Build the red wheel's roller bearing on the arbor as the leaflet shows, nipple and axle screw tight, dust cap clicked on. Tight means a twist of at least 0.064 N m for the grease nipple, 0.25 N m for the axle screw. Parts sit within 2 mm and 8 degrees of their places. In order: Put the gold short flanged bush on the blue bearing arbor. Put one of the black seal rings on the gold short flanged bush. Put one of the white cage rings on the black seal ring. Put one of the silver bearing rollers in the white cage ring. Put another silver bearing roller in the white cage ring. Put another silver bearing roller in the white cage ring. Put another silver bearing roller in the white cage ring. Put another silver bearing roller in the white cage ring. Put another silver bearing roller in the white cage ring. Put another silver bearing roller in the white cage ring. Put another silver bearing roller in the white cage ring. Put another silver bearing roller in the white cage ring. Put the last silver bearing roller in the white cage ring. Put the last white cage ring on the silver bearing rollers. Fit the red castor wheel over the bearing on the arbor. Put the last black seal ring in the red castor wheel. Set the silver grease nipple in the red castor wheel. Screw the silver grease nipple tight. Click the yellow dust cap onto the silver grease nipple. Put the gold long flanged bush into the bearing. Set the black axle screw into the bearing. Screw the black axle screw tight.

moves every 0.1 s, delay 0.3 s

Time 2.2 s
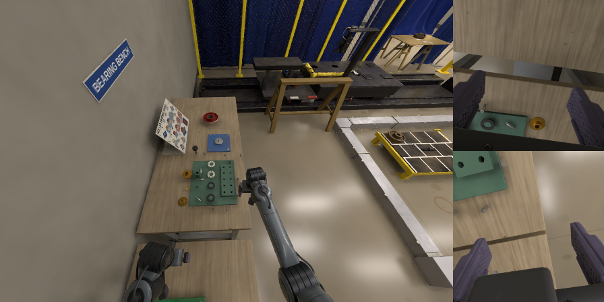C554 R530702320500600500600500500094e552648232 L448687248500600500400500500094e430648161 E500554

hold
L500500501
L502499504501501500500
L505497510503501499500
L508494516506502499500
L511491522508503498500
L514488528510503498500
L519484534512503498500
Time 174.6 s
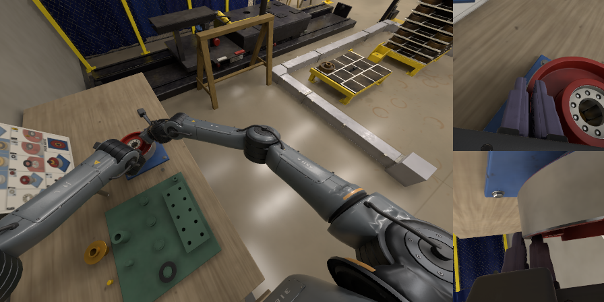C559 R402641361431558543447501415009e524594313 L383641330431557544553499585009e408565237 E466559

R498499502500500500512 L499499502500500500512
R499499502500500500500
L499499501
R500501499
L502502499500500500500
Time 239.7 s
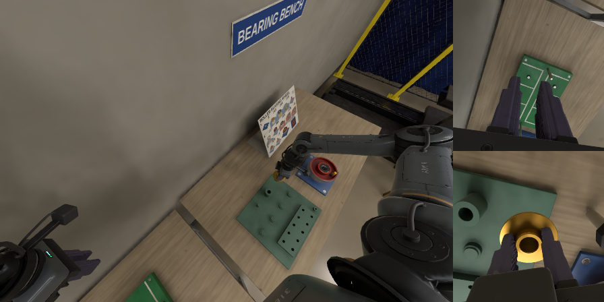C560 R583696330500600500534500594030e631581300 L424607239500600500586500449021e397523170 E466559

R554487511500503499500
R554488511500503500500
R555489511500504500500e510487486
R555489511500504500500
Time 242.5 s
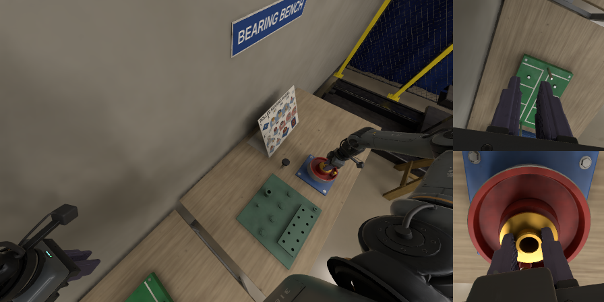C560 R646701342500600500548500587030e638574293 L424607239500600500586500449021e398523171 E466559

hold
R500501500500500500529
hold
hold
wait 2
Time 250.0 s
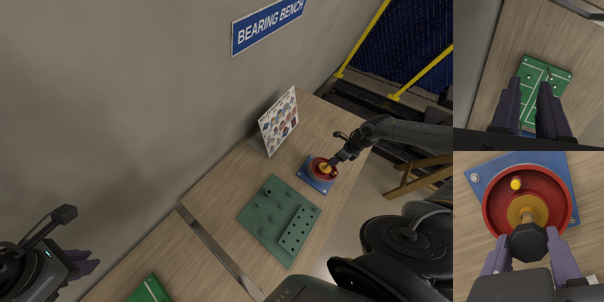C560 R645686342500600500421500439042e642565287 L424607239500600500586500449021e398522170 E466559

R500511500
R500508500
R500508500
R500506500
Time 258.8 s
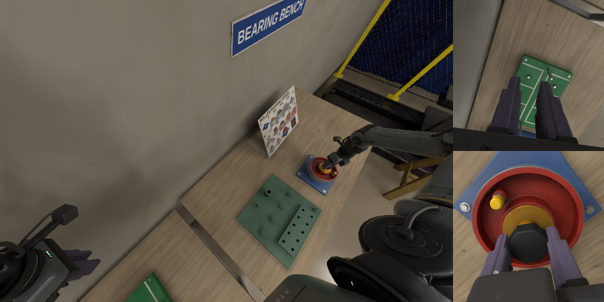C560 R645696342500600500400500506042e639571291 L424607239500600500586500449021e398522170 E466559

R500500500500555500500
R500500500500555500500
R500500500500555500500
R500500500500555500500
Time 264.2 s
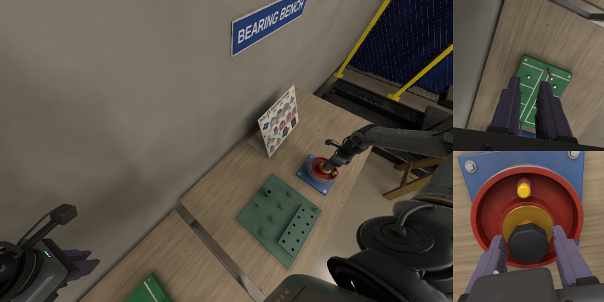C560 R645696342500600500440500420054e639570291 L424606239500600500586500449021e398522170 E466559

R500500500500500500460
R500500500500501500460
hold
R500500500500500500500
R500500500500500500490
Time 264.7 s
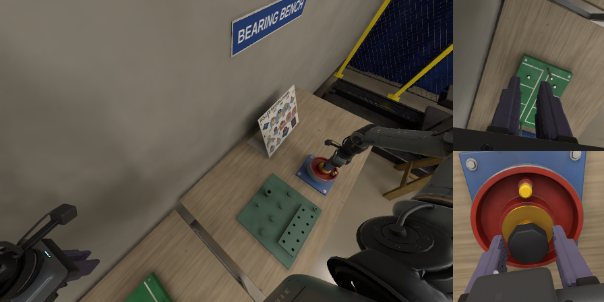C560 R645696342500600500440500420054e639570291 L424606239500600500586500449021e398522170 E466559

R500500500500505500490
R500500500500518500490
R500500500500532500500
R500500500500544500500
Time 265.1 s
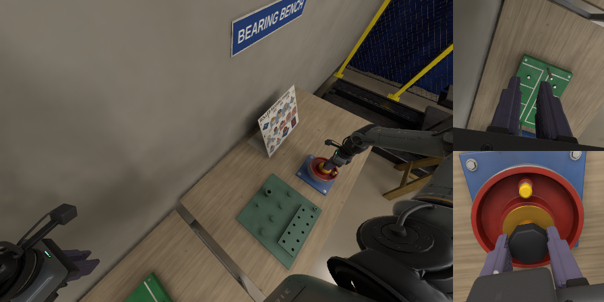C560 R645696342500600500437500422042e639570291 L424606239500600500586500449021e398522170 E466559

R500500500500552500500
R500500500500555500500
R500500500500555500500
R500500500500555500500
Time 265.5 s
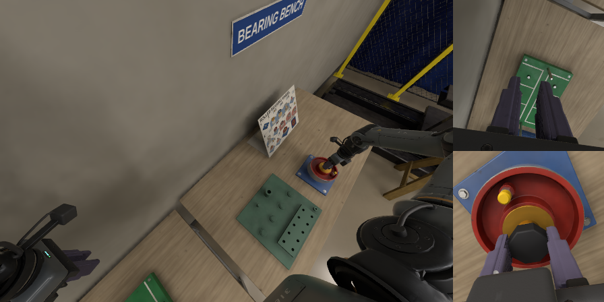C560 R645696342500600500401500484042e639570291 L424606239500600500586500449021e398522170 E466559

R500500500500555500500
R500500500500555500500
R500500500500555500500
R500500500500555500500
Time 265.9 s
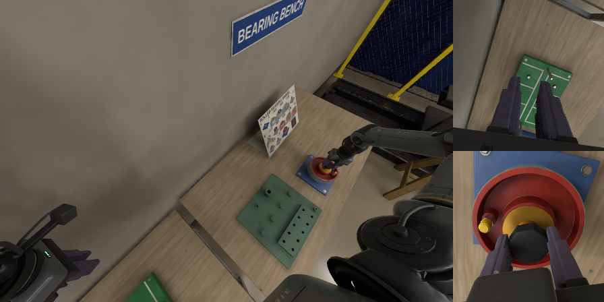C560 R645696342500600500422500563042e639570291 L424606239500600500586500449021e398522170 E466559

R500500500500556500500
R500500500500556500500
R500500500500555500500
R500500499500555500500
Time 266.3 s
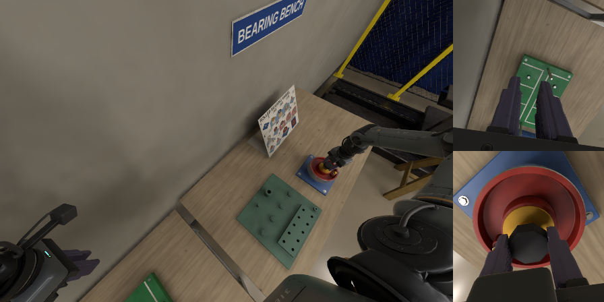C560 R645696342500600500485500599042e639570291 L424606239500600500586500449021e398522170 E466559

R500500499500555500500
R500500499500555500500
R500500500500555500500
R500500500500555500500
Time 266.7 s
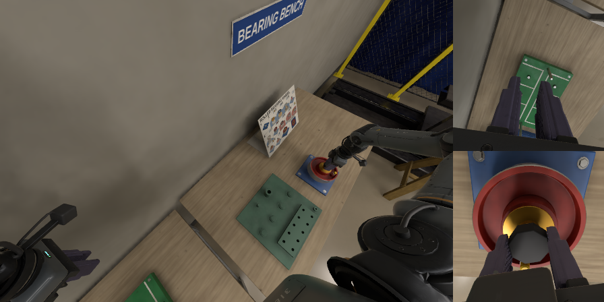C560 R645696342500600500572500570042e639571291 L424606239500600500586500449021e398522170 E466559

R500500500500555500500
R500500500500555500500
R500500500500552500500
R500500500500543500500
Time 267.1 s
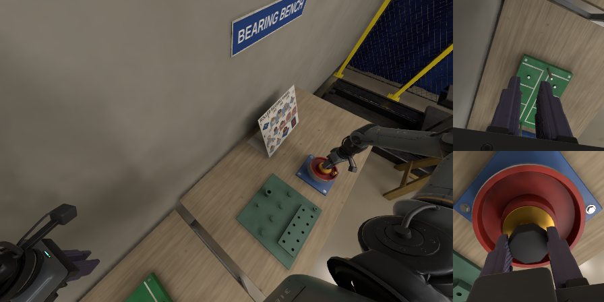C560 R645696342500600500600500493042e639571292 L424606239500600500586500449021e398522170 E466559

R500500500500530500500
R500500500500515500500
hold
hold
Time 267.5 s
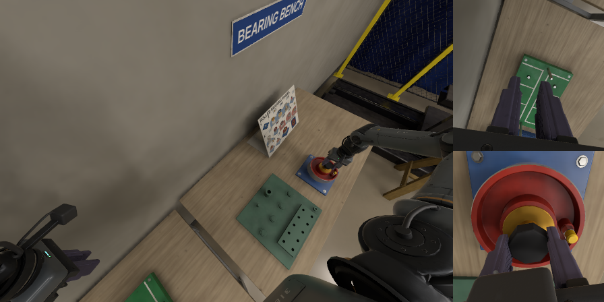C560 R645696342500600500582500443042e639571291 L424606239500600500586500449021e398522170 E466559

R500500500500500500514
R500500500500500500512
hold
hold
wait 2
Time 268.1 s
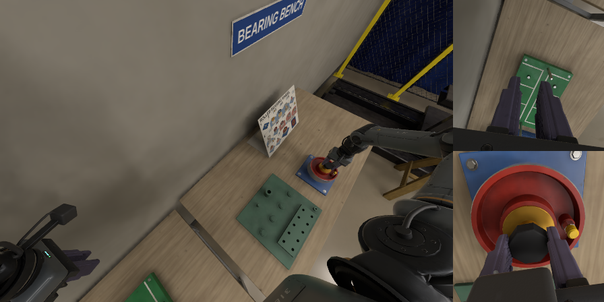C560 R645696342500600500580500440042e639571291 L424606239500600500586500449021e398522170 E466559

R500500500500499500500
R500500500500489500500
R499500500500475500500
R499500499500461500500
R500500500500451500500
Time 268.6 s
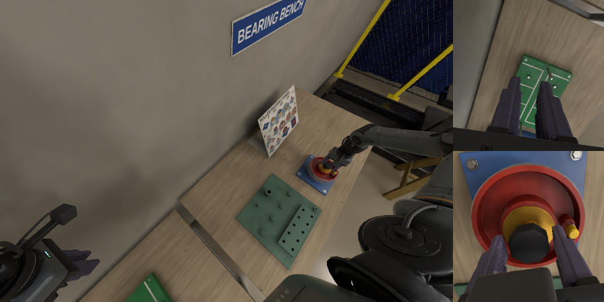C560 R645696342500600500584500446054e639571291 L424606239500600500586500449021e398522170 E466559

R501500500500446500500
R500500500500445500500
R499500500500445500500
R500500500500445500500
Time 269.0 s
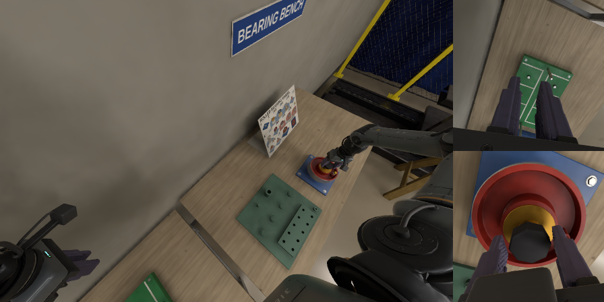C560 R645696342500600500600500502054e639571292 L424606239500600500586500449021e398522170 E466559

R500500500500445500500
R501500500500445500500
R500500500500445500500
R500500500501445500500
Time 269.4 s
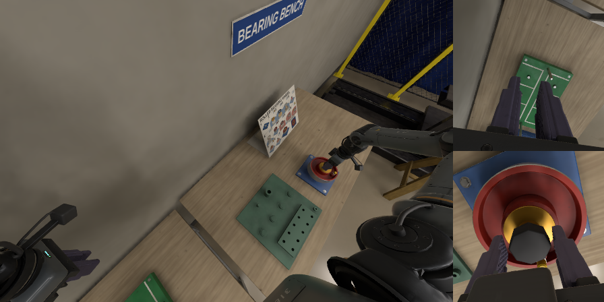C560 R645696342500600500565500576054e639570292 L424606239500600500586500449021e398522170 E466559

R500500500501445500500
R501500500500445500500
R500500500500445500500
R500500500500445500500
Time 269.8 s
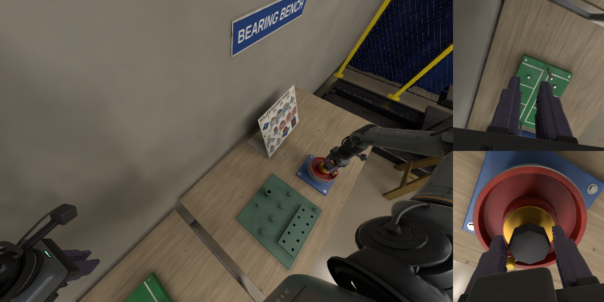C560 R645696342500600501477499597054e639570292 L424606239500600500586500449021e398522170 E466559

R500500500500445500500
R500500500500445500500
R500500500500446500500
R500500500500445500500
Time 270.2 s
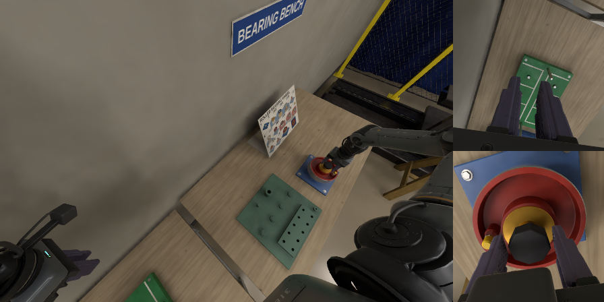C560 R645696342500600500417500556054e638570292 L424606239500600500586500449021e398522170 E466559

R500500500500445500500
R500500500500446500500
R501500500500453500500
R500500501500462500500
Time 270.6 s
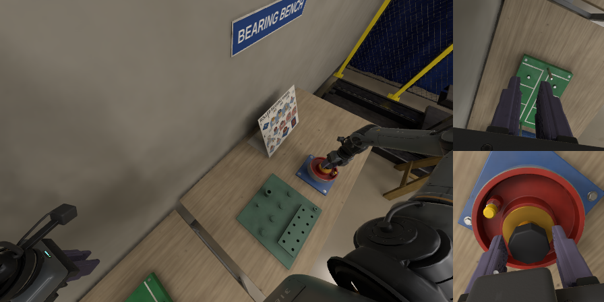C560 R645696342500600500406500466054e638569293 L424606239500600500586500449021e398522170 E466559

R500500500500477500500
hold
R500499500500499501500
hold
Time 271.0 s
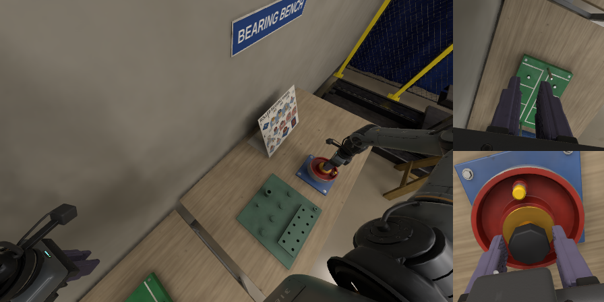C560 R645696342500600500439500421054e638569293 L424606239500600500586500449021e398522170 E466559

R501500500500500500500
R500501500500500500460
R500500500500500500460
R500500500500500500460
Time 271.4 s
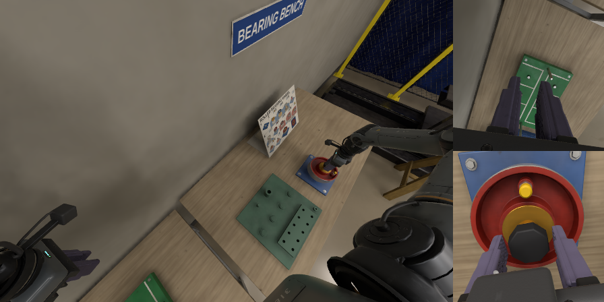C560 R646696342499600500440499420054e638569293 L424606239500600500586500449021e398522170 E466559

R500500500500500500460
R500500500500500500490
R500500500500500500490
R500500500500501500490
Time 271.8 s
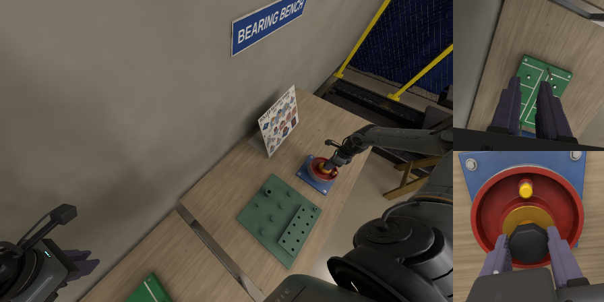C560 R646696342499600500440499420042e638569293 L424606239500600500586500449021e398522170 E466559

R500500500500511500500
R500500500500525500500
R500500500500539500500
R500500500500550499500
R500500500500554500500
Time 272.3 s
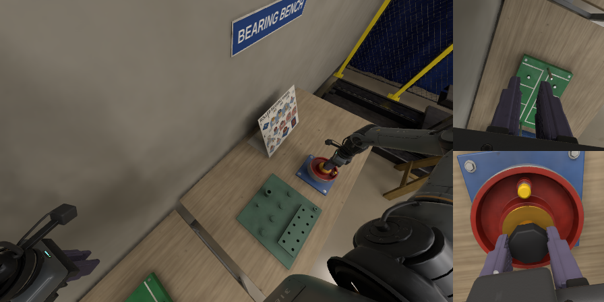C560 R645696342499600500430499428042e638569293 L424606239500600500586500449021e398522170 E466559

R500500500500555500500
R500500500500555500500
R500500500500555500500
R500500500500555500500
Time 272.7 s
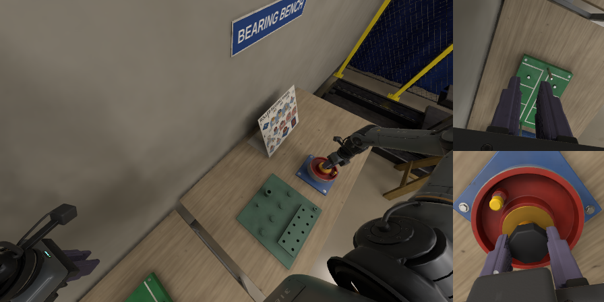C560 R645696342499600501400499505042e638569293 L424606239500600500586500449021e398522170 E466559

R500500500499555500500
R500500500499555500500
R500500500499555500500
R500500500500555500500
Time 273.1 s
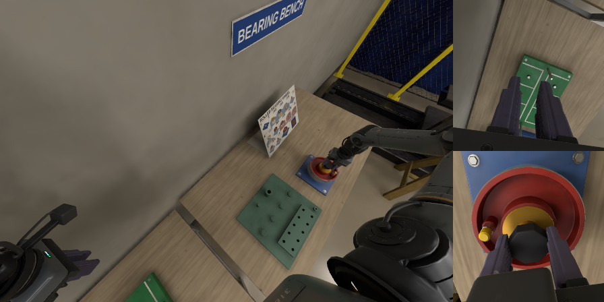C560 R645696342500600501437499578042e638569292 L424606239500600500586500449021e398522170 E466559

R500500499500556500500
R500500499500556500500
R500500499500555500500
R500500499500555500500
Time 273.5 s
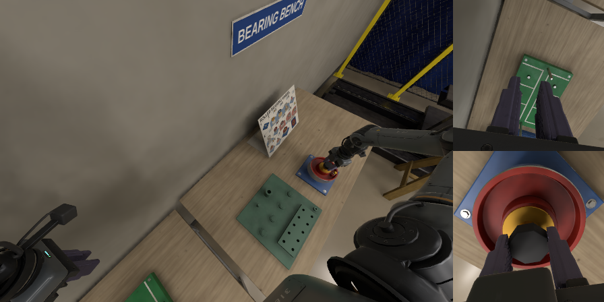C560 R645696342501600501506499600042e638569292 L424606239500600500586500449021e398522170 E466559

R500500499500555501500
R500500499500555501500
R500500499500555501500
R500500499500555501500
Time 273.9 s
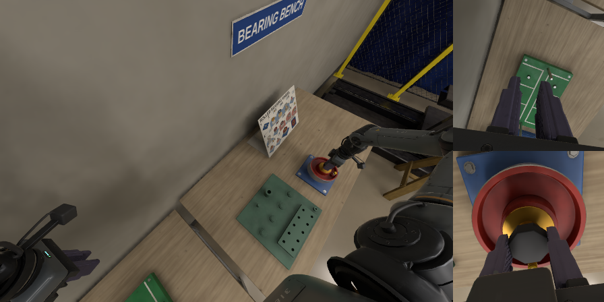C560 R645696342501600500585499553042e638570292 L424606239500600500586500449021e398522170 E466559

R500500499500554501500
R500500500500548501500
R500500500500538501500
R500500500500523501500
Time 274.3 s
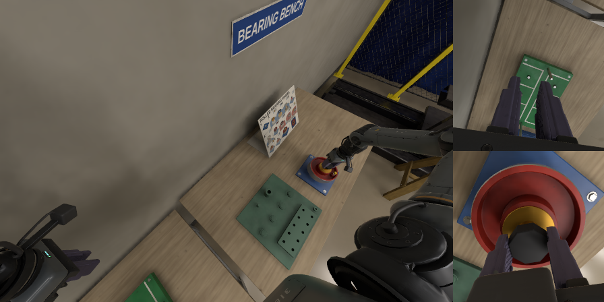C560 R645697342501600500596499473042e638570292 L424606239500600500586500449021e398522170 E466559

hold
hold
R499500500500500500514
R499500500500500500512
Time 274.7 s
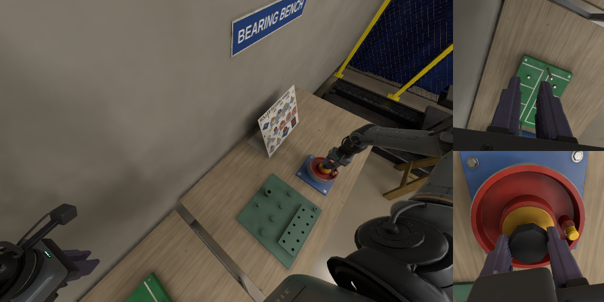C560 R645697342500600499580499440042e638570292 L424606239500600500586500449021e398522170 E466559

hold
hold
hold
hold
R501500500500499500500
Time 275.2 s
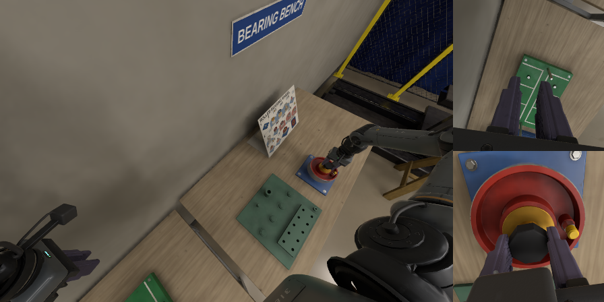C560 R645697342500600499580499440054e638570292 L424606239500600500586500449021e398522170 E466559

R501500500500489500500
R500500499500475500500
R500500500500461500500
R500500500500451500500
